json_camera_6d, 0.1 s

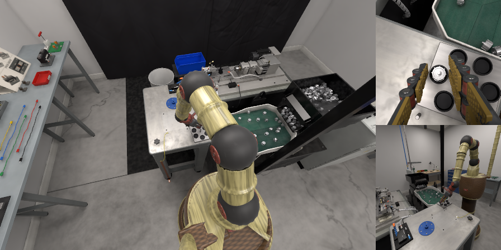R 81 -10 1148, 43 16 89, 60 68 -41, 35. Base. Camera 1036, 0 -53 -85
{"arm": {"position": [0.081, -0.010, 1.148], "rotation": [0.673, -0.714, -0.193, 0.603, 0.681, -0.415], "gripper": 0.035}, "base": [0.000, 0.000, 0.000]}

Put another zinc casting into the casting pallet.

{"arm": {"position": [0.084, -0.029, 1.116], "rotation": [0.673, -0.714, -0.193, 0.602, 0.681, -0.416], "gripper": 0.040}, "base": [0.000, 0.000, 0.000]}
